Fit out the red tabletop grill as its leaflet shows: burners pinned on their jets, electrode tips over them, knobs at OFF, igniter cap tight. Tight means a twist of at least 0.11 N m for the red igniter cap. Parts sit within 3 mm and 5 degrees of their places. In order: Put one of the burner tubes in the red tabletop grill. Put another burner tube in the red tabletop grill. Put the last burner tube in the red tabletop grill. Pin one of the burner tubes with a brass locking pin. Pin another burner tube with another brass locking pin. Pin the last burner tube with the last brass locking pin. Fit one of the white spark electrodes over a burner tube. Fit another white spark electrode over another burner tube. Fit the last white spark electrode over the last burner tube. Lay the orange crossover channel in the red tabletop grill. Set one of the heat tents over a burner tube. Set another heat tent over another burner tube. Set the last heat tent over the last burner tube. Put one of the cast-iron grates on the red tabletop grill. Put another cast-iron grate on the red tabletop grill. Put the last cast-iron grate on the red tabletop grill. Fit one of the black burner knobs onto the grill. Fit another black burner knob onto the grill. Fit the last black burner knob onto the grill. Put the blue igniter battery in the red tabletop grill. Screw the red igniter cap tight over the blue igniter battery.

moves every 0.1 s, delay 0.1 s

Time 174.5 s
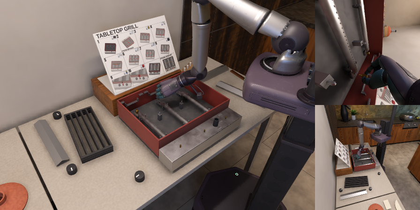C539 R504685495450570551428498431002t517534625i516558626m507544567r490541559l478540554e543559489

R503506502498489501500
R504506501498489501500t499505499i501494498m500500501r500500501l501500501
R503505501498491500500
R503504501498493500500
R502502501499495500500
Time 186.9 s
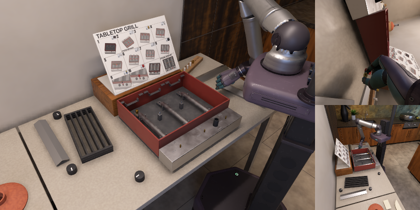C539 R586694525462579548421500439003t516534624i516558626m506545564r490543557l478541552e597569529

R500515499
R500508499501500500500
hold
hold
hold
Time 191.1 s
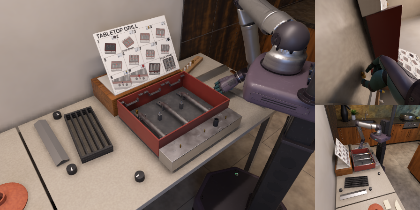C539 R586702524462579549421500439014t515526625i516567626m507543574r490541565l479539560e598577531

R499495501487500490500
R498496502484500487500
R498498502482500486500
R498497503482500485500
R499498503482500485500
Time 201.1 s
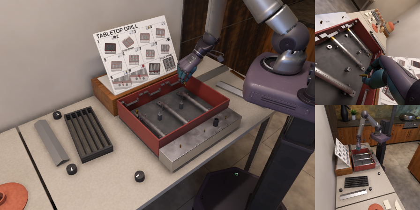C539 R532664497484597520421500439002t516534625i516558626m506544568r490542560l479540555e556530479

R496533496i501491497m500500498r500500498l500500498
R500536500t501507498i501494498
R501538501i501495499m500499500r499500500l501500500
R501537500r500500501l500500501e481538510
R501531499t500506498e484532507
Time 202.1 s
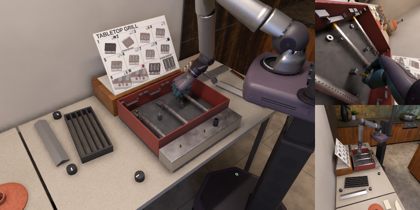C539 R528686494481595524421500439002t517535625i516559626m506544568r490541560l479540554e544551484

hold
hold
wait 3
R502500501
hold
hold
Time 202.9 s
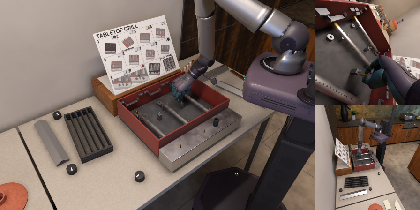C539 R528687494481595524421500439002t517535625i516559626m506544568r490541560l479540555e543552485

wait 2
R502499499
R502499498
R503499497
R503500497
R503500497
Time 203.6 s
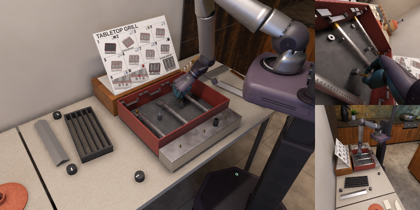C539 R529687494481595524421500439002t517535625i516559626m506544568r490541560l479540555e543552485

R503500497
R502500496
R502500496
R502500497
R503500498
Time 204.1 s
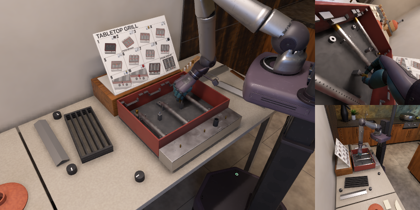C539 R529687492481595525421500439002t517535625i516559626m506544568r490541560l479540555e543552484

hold
hold
R501499499
R501499499
hold
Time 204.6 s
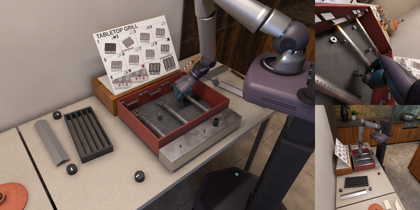C539 R530687492481595524421500439001t517535625i516558626m506544568r490541560l479540555e543552484

hold
hold
R502500499
R503499498
hold
R503499498
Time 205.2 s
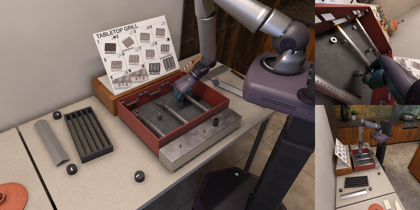C539 R530687492481595524421500439001t517535625i516558626m506544568r490541560l479540555e543552484

R503499498t499503499i500498499
hold
Rt498501501i499499501m500500507r500499506l500499505
Ri500500501
Rt499501501i500498501
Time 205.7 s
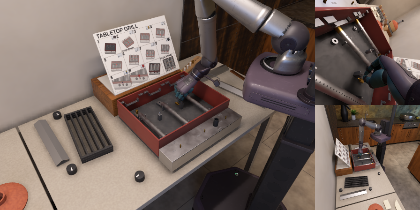C539 R530687491481595524421500439000t516540624i516554625m506543571r490541563l479540557e543552484

Rt500502500
Rt500504499i501495499m500500499r500500499l501500500
Rt500508497i501491497m500500497r500500497l501500497
hold
Rm500500497r500500497
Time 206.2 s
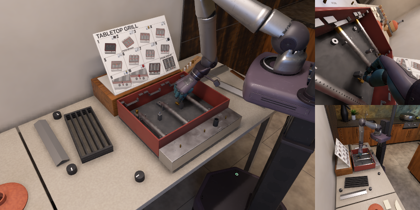C539 R530687491481595524421500439000t515541624i516552626m506544573r490540565l479539559e543552484

Rt501507498m500500497r500500497l500500498
Rm500500497l500500498
Rm500500497r500500497l500500498
R500500501t501506498i501494498r500500499
R498500504t500501499i500499499m500500502r500500502l500500502
R496499507t500492500i499508500m500500505r500499503l500500503
R494499508t500490500i499510500m500500506r500499503l500500503
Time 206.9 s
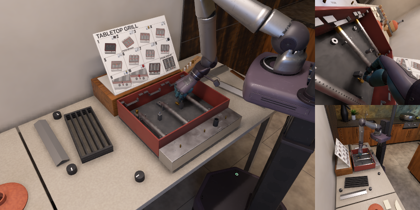C539 R530687491481595524421500439000t515541624i516553625m506544569r490540561l479539555e543552484

R494500508498499498500t500489500i499511500r500500502l500500503
R493504509493497494500r500500502
R494507511489494491500t500494500i499507500
R494509512487493489500r500500502
R497510512488494489500
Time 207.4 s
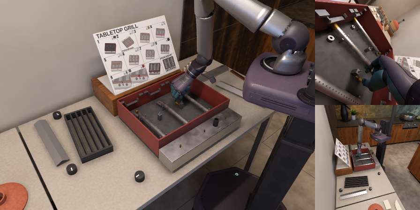C539 R527688494485597518423500436010t515529624i515564625m506544574r490540565l479539559e544552486

R498511508491496491500i500501500r500501501
R500511505494498494500
R501510502496499496500
R501507501
R501505500
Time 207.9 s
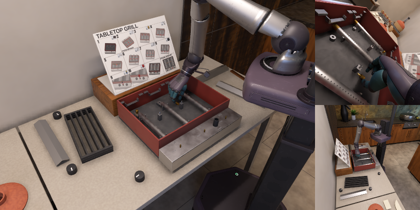C539 R527693497495600505427500432014t515527624i515567625m506544574r490540566l479539559e543558489

hold
hold
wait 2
R502502500t500502500i500497500
R502504500t501505499i501494499m500500497r500500497l500500498
R502505500t500501500i500498500m500499500r500499500l500499500
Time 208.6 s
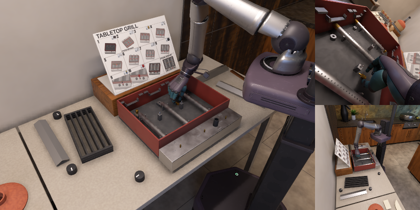C539 R527695497496600505427500432014t515527624i515567625m506544574r490540566l479539559e543559489

R501505500t500505499i500495499m500500498r500500498l500500499
R501505499t500499500i499500500m500500502r500500502l500500501
R501504499t500504499i500495499m500500499r500501499l500501499
Rt500499500i500501500m500500502r500500501l500500501
R501501500t500503500i500496499m500500499r500500499l501500500
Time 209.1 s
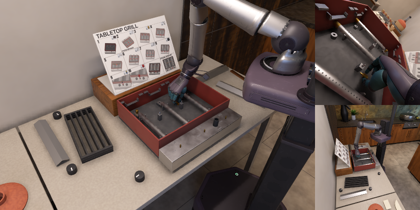C539 R527697497496600504427500432006t515531623i516561625m507543573r490540565l478539558e543561490

Rt500496501i500503501m500500501r500500501l501500501
Rt500501500i500498500
Rt500498501i500504501l500500501
hold
hold
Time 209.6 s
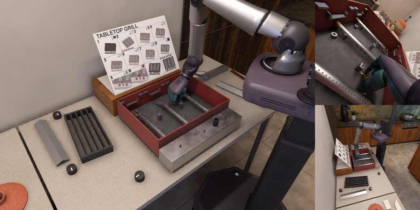C539 R527697497496600505427500432008t515530624i516563625m507543574r490540566l479539559e543562490

Rt500505500i500496500
hold
Rt500505500
Rt500504500i501495500
Rt500502499i500497499
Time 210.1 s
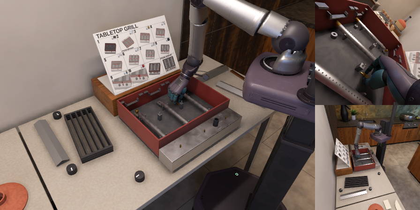C539 R527697497496600505427500432003t515534624i516560626m507543574r490540566l479539560e543562490

Rt500506498i501493498m500500498r500500498l500500498
Rm500500497r500500497
Rt501508498i501493498l501500497
Rm500500497r500500497
Rm500500497r500500497l501500498
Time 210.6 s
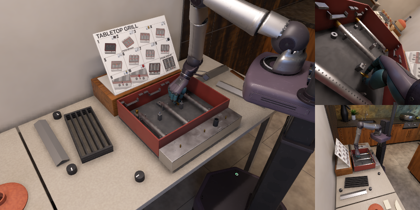C539 R527697497496600505427500432002t515534624i516558625m507544571r490540563l479539557e543562490

Rm500500497l500500498
Rm500500497r500500497l500500498
hold
R501498500m500500497r500501498l500501498
R500496501
R500494501
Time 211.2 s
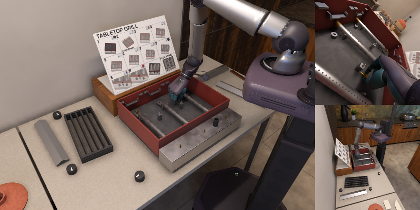C539 R527697497496600505427500432002t515535624i516559625m507544566r490541559l479540554e543562490

R500493501m500501499r499501499l500501499
R500493501
R500492501
R500487501
R500480501
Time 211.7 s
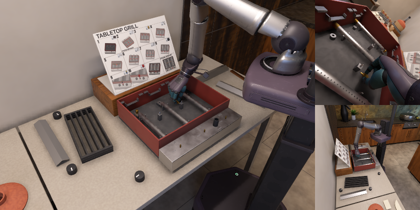C539 R526694497496600505427500432002t515535624i516559625m507545565r490542558l478541552e543560489

R500475501
R500473501
R501476501
R501480501499500500500
R501487500
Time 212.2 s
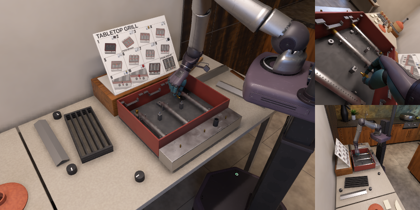C539 R526684498496600505427500432002t515535624i516559625m507545565r490542558l478541552e545551486

R501492500
R501496499
hold
hold
hold
R500492497500507499500
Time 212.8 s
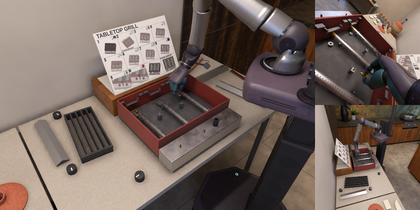C539 R526683498496600504427500432002t515535624i516559625m507545565r490542558l478541552e545549486

R499484493500514498500
R498478488500519497500
R498476486500521496500
R497476485500522496500
R497476486500522496500
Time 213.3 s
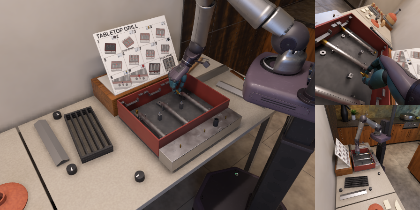C539 R525675494501600504413503451002t515535624i516559625m507545565r490542558l478541552e548540480

R497476486500522496500
R498477487500522496500
R497477487500522497500
R497479487499522497500
R497484485499521497500
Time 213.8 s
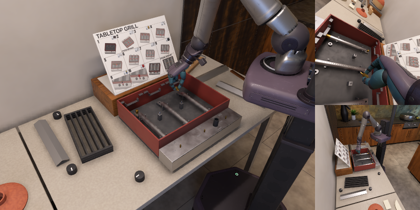C539 R524667489507600503403507477002t515535624i516559625m507545565r490542558l478541552e552531472

R497490483499521496500
R497495482499520496500
R497497482499520497500
R498498483499520497500
R499497483499521497500
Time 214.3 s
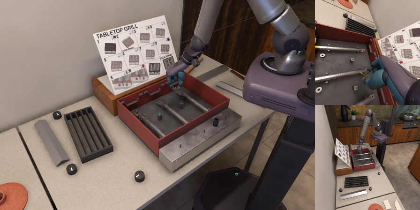C539 R522664481512599498401512508002t515535624i516559625m507545565r490542558l478541552e554524461

R499497483499521497500
R498497483499521497500
R497497483499521497500
R496497483499520496500
R497498482498520496500
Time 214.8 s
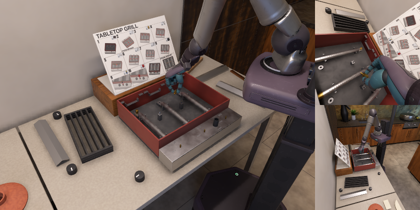C539 R521663474515599492408517536002t515535624i516559625m507545565r490542558l478541552e553523449

R497498482498520497500
R497499483499521497500
R497498483499521497500
R498499483499521497500
R499498483499521497500
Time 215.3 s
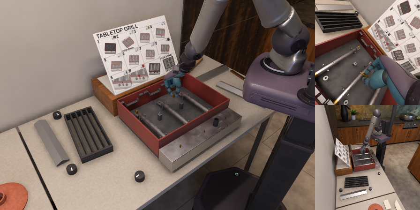C539 R519662468516598486421522558002t515535624i516559625m507545565r490542558l478541552e554523439

R499498483499520496500
R499497483499520497500
R501498484500520498500
R504499485501521499500
R506499485502521500500
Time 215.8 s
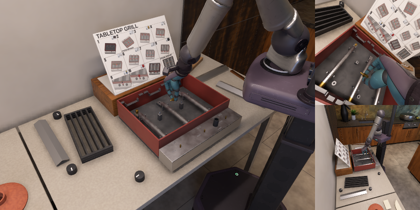C539 R519662460515597480444525579002t515535624i516559625m507545565r490542558l478541552e555525423

R506499485503520500500
R505499489502515500500
hold
hold
R502499501
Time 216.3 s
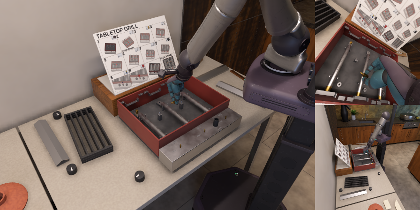C539 R520662456511597480461523589002t515535624i516559625m507545565r490542558l478541552e558527412

hold
hold
hold
R503499495501507501500
R505499491502513501500e507507478
R506499486503519501500
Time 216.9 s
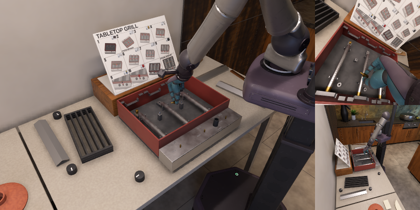C539 R521661455509597480466522591002t515535624i516559625m507545565r490542558l478541552e559528409

R507499485503520501500
R506499484503521501500
R506499484502521500500
R506499484502522500500
R507499484503522500500
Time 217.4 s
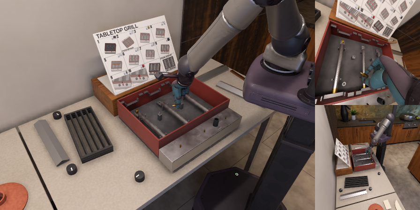C539 R522661448503598482493519598002t515535624i516559625m507545565r490542558l478541552e563533398

R506499484503521501500
R507500484503521501500
R507500484503521501500
R508500483503521500500
R512501479503520498500
